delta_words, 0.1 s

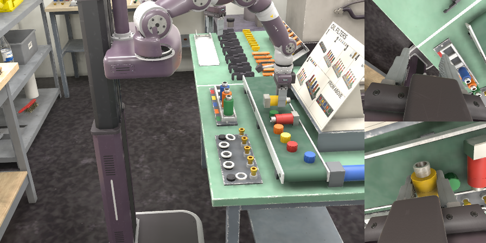R 353 722 1478, 0 100 0, -2 0 -100, 40. L 131 573 1934, 0 100 0, 67 0 -74, 56. Base. Camera 1683, -2 47 88, 100 4 0

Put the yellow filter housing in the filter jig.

R up 33 away 1 tipaway 0 close 10 L right 0 B500500500
